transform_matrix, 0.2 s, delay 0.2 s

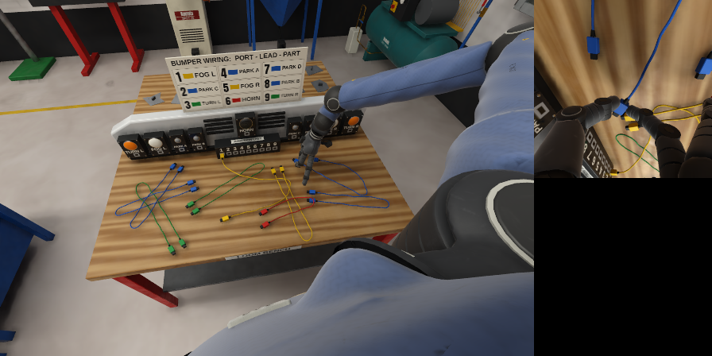R 666 -550 926, 21 12 -97, -80 59 -10, 65, tips 0 -16 177, 15 126 155, -15 16 178. Base. Head -30 53. Camera 119 -49 1749, 52 -30 -80, -51 -86 0
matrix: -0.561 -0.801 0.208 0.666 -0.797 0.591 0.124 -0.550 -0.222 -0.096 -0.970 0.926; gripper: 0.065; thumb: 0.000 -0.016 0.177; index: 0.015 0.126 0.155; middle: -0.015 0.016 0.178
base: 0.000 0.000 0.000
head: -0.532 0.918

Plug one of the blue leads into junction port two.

matrix: -0.770 -0.596 0.227 0.711 -0.601 0.797 0.053 -0.451 -0.212 -0.096 -0.972 0.930; gripper: 0.050; thumb: 0.000 -0.010 0.174; middle: -0.015 0.005 0.174
